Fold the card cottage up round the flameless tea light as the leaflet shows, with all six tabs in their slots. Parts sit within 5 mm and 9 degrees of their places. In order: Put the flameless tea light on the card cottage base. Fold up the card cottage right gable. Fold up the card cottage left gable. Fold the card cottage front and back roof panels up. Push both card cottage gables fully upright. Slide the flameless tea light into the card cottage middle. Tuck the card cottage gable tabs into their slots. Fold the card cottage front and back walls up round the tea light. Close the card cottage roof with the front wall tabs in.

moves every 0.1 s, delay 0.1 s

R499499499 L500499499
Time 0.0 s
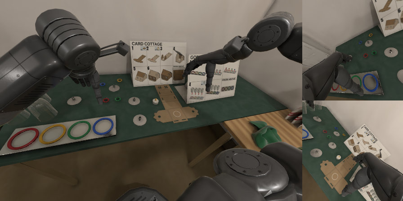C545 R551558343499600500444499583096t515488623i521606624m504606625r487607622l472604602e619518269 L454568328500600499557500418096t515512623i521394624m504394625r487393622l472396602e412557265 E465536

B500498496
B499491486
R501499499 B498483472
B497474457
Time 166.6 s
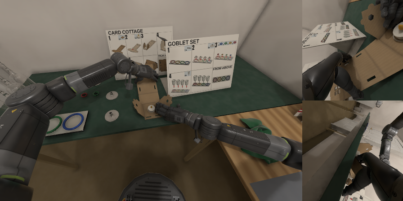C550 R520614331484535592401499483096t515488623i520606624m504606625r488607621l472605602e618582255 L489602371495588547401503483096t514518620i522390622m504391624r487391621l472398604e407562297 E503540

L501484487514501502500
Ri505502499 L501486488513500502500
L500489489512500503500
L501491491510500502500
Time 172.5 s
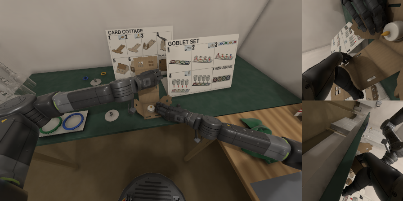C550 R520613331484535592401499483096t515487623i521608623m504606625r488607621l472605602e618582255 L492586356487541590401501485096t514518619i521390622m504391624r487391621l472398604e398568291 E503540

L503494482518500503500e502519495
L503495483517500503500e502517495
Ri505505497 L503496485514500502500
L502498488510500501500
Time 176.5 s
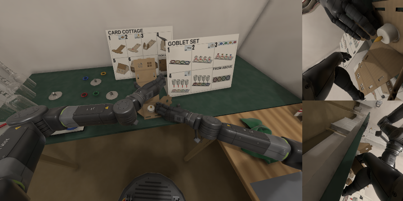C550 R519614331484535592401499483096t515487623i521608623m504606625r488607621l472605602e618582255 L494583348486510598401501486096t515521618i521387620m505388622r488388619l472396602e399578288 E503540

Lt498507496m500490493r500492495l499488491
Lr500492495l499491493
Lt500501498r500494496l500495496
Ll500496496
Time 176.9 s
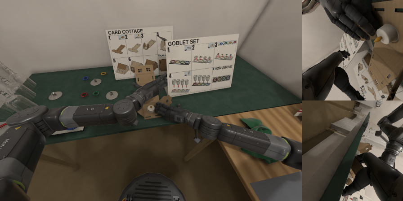C550 R519614331484535592401499483096t515487623i521608623m504606625r488607621l472605602e618582255 L494583348486510598401501486096t513528614i522378614m505378615r487379613l472384594e399578288 E503540

hold
hold
Ri503505497 Lt501501500
Ll499498498
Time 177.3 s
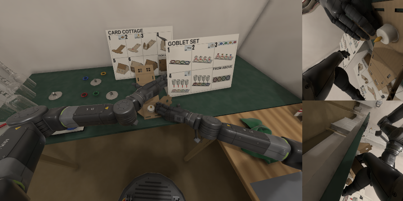C550 R519614331484535592401499483096t515487623i521608623m504606625r488607621l472605602e618582255 L494583348486510598401501486096t515529613i522377614m505377615r487377611l472383592e399578288 E503540

Ri503505497
Ri503505497
Ri504505497
Ri504505497
Ri504504497
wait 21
Ri504505497
hold
hold
hold
hold
hold
hold
hold
hold
hold
hold
hold
hold
hold
hold
Ri505505497
hold
hold
hold
hold
hold
Ri504505497
hold
hold
hold
hold
hold
hold
hold
hold
hold
hold
hold
Ri503505497
hold
hold
hold
hold
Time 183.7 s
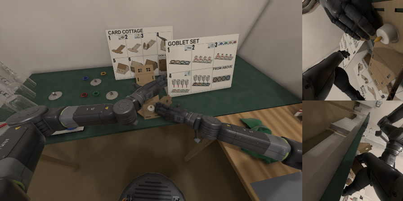C550 R519614331484535592401499483096t515487623i521607623m504606625r488607621l472605602e618582255 L493583348486510598401501486096t515529613i522377614m505377615r487377611l471383592e399578288 E503540

hold
hold
hold
hold
hold
hold
hold
hold
hold
hold
hold
hold
hold
hold
hold
hold
Ri504504497
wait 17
Lt511493504i500498498m499499500
Ri504505497 Lt542469506i502491494m500492499r500497499l499498498
Lt562437495i503488492m500483496r498490495l497498498
Lt554412475i504485488m500477492r497486492l493495495
Lt514405459i503489490m500481491r495483488l490494492
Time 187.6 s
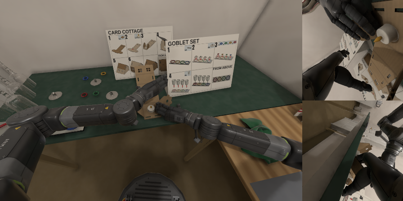C550 R519614331484535592401499483096t515487623i521608623m504606625r488607621l472605602e618582255 L494583348486510598401501486096t569487616i524367607m504364612r486370608l470382591e399578288 E503540

Lt480426463i502492492l492496495
Lt471458480r498494495
Lt486485491i501498498m500497497l498499498
Lt492495499
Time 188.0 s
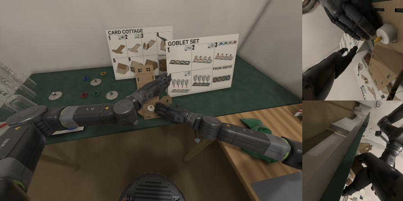C550 R519614331484535592401499483096t515487623i521608623m504606625r488607621l472605602e618582255 L493583348486510598401501486031t562400575i526357597m504349604r482356598l461377586e399578288 E503540

Lt495497500
Ll500500499
Ll500500499
Ll500500499
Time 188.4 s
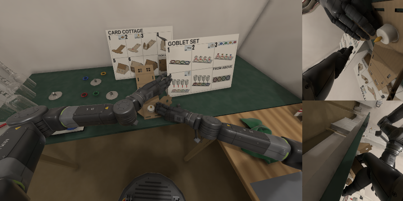C550 R519614331484535592401499483096t515487623i521608623m504606625r488607621l472605602e618582255 L494583348486510598401501486029t555396575i527357597m504347602r482356598l461380589e399578288 E503540

Lt501500500l499497496
Lt501500500
hold
Lt501500500
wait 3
Lt498499500
hold
hold
Lt501500500
hold
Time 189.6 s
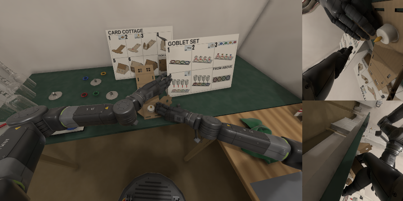C550 R519614331484535592401499483096t515487623i521608623m504606625r488607621l472605602e618582255 L493583348486510598401501486030t558397574i527357597m504347602r482356598l461380588e399578288 E503540

Ri505505497
Lt499500500
Lt498499500
hold
Lt499500500
hold
Ri504505497
Lt500499500
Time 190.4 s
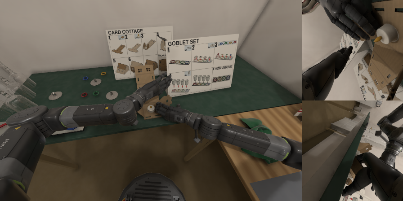C550 R519614331484535592401499483096t515487623i522608623m504606625r488607621l472605602e618582255 L493583348486510598401501486029t556396574i527357597m504347602r482356598l461380588e399578288 E503540

hold
hold
hold
hold
hold
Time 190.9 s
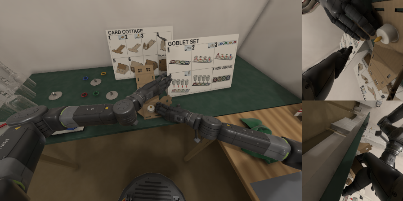C550 R519614331484535592401499483096t515487623i521607623m504606625r488607621l472605602e618582255 L493583348486510598401501486029t556396574i527357597m504347602r482356598l461379588e399578288 E503540

hold
hold
hold
hold
Ri503505497
hold
hold
hold
hold
Ri504505497
Ri504505497
Ri504505497
Ri504505497
Ri504504497
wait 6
L493499500497500499500
L485499502493500498500
L476498504490500496500
L472498504487501495500
L469499505486501495500
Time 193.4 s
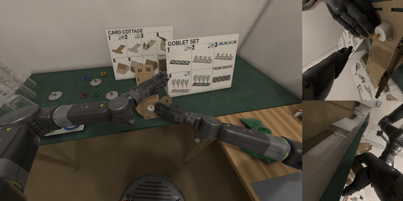C550 R519614331484535592401499483096t515487623i521607623m504606625r488607621l472605602e618582255 L489584348486518597401502486029t556396574i527357597m504347602r482356598l461379588e394575286 E503540

L469499505485501495500
L470501507485501495500
Ri504505497 L471501508485501494500e477475484
L472502507485501494500
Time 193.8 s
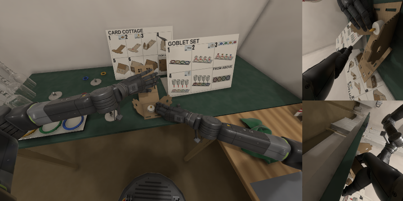C550 R519614331484535592401499483096t515487623i521607624m504606625r488607621l472605602e618582255 L476585351490540591401506487029t556396574i527357597m504347602r482356598l461379588e382565278 E503540

L473502506485501495500
L474504506485502495500
L476504507485502495500
L477505508485502495500
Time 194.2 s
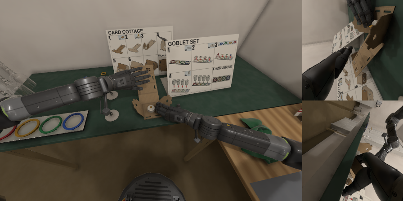C550 R519614331484535592401499483096t515487623i521607624m504606625r488607621l472605602e618582255 L467587353495555583401510487029t556396574i527357597m504347602r482356598l461379588e377559274 E503540

L478504508485502495500
L479507508485503495500
L479509508485503494500
L480511508485502494500
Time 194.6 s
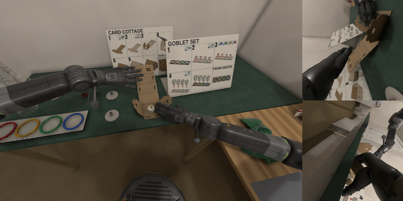C550 R520614331484535592401499483096t515487623i521607624m504606625r488607621l472605602e618582255 L459590356501571570402514488029t556396574i527357597m504347602r482356598l461379588e374552271 E503540

L481512508485502494500
L485514508485503495500
Ri504506497 L486514509485503495500
L489515509485503495500
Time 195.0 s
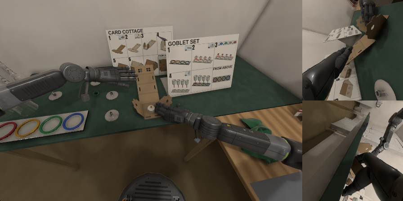C550 R520614331484535592401499483096t515487623i521607624m504606625r488607621l472605602e618582255 L451596359509583555403519487029t556396574i527357597m504347602r482356598l461379588e375553272 E503540

L490516509485503495500
L493518508485503495500
L495519508485503495500e517508518
L498521510485503496500
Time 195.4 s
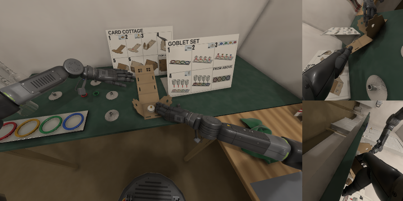C550 R520614331484535592401499483096t515487623i521607624m504606625r488607621l472605602e618582255 L448602362517592536404523487029t556396574i527357597m504347602r482356598l461379588e379558277 E503540

L499524511486504496500
L500527510485504496500
L501527508486504496500
L505522506489503496500
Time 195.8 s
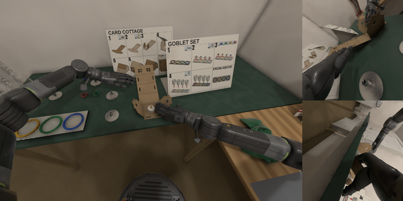C550 R520614331484535592401499483096t515487623i521608623m504606625r488607621l472605602e618582255 L447612365524596516404526487029t556396574i527357597m504347602r482356598l461379588e389563285 E503540

L511518504493502495500
L522512504497501495500
L531508504499500495500
L532504504500500496500
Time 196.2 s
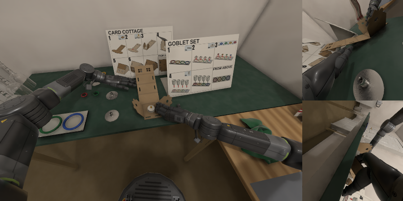C550 R519614331484535592401499483096t515487623i521608623m504606625r488607621l472605602e618582255 L451620367531595505406531487029t556396574i527357597m504347602r482356598l461379588e399568291 E503540

L524503502501500497500e511504506
L512501501
hold
hold
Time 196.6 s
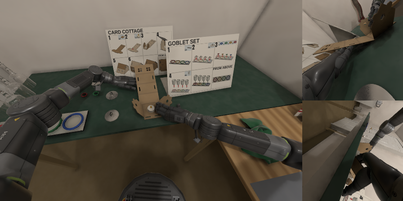C550 R519614331484535592401499483096t515487623i521608623m504606625r488607621l472605602e618582255 L461622368535594505407535488029t556396574i527357597m504347602r482356598l461379588e404570293 E503540

Ri503505497 L500499499
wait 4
L503496498500501499500
L505492496500502498500
Ri504505497 L505487493500502498500
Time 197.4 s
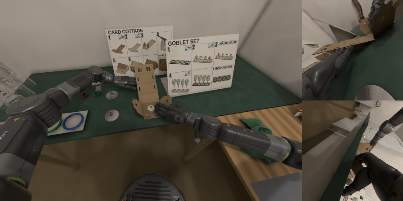C550 R519613331484535592401499483096t515487623i521608623m504606625r488607621l472605602e618582255 L462621368535593505407536488029t556396574i527357597m504347602r482356598l461379588e404570293 E503540

Ri504505497 L502483490500502499500
Ri504504497 L502479486497503500500
L503477482495505500500
L505476479493506499500
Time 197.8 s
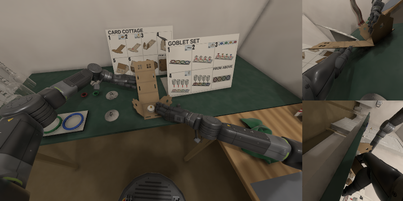C550 R519613331484535592401499483096t515487623i521608623m504606625r488607621l472605602e618582255 L464614364537593502408537491029t556396574i527357597m504347602r482356598l461379588e400567292 E503540

L505477476493506499500
L505481476493505499500e492489497
L505484475493505500500
L505489474492505499500
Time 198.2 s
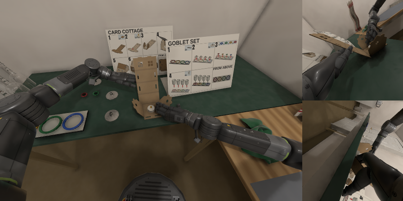C550 R519613331484535592401499483096t515487623i521608623m504606625r488607621l472605602e618582255 L465607356538592492407537494029t556396574i527357597m504347602r482356598l461379588e397564291 E503540

L506491474492504499500
L505494474493503499500
L504495476493503500500
L503497484
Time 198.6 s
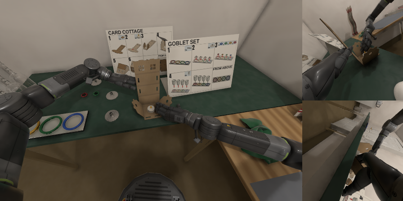C550 R519614331484535592401499483096t515487623i521608623m504606625r488607621l472605602e618582255 L468604344538590480407537495029t556396574i526357597m504347602r482356598l461379588e393563288 E503540

Li501499499
hold
L500500499
Ri504504498
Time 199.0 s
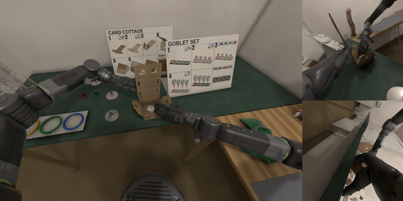C550 R519614331484535592401499483096t515487623i521608623m504606625r488607621l472605602e618582255 L468604342537590476407537495029t556396574i526356597m504347602r482356598l461379588e392563288 E503540

hold
hold
hold
hold
Ri504503498
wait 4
Li502501500
hold
hold
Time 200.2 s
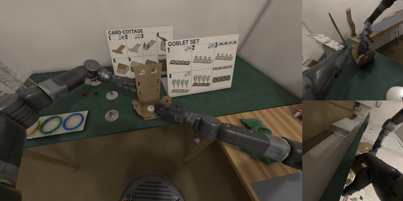C550 R519614331483535592401499483096t515487623i521608623m504606625r488607621l472605602e618582255 L468604342537590476407537495029t556396574i527357596m504347602r482356598l461379588e392564288 E503540

Li501500500
Li501499500
hold
Li501501502
L500498499i500501501
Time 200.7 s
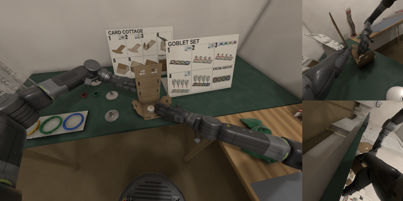C550 R519614331483535592401499483096t515487623i521608623m504606625r488607621l472605602e618582255 L468604342537590476407537495029t556396574i527356597m504347602r482356598l461379588e392564288 E503540

Ri503504498
hold
hold
hold
hold
hold
hold
Ri503503498
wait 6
Ri504504498
hold
Li501500499
hold
hold
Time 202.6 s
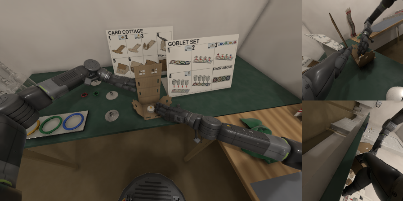C550 R519614331483535592401499483096t515487623i521608623m504606625r488607621l472605602e618582255 L468604342537590476407537495029t556396574i527357597m504347602r482356598l461379588e392563288 E503540

Li501501501
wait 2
R500502499
R500503499
L501499497499501500500i501500501
L501500495498501500500
L502500493496502500500
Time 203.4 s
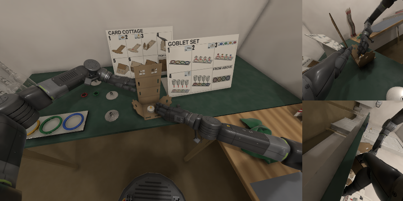C550 R519614331483535592401499483096t515487623i521608623m504606625r488607621l472605602e618582255 L468604342537590476407537495029t556396574i527357597m504347602r482356598l461379588e392563288 E503540

L502499491495502499500i501499500
L502499490493503499500
L501500489492504500500e505507503
L502500490492504500500i501500500
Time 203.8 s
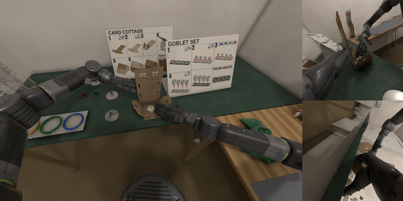C550 R519614331483535592402498483096t515487623i521608623m504606625r488607621l472605602e618582255 L469604338537587467407538495029t556396574i527357598m504347602r482356598l461379588e394565289 E503540

L503501490492504500500
Ri505503498 L503501492493503500500
L502502493495503500500
L501501495497502500500e504508500
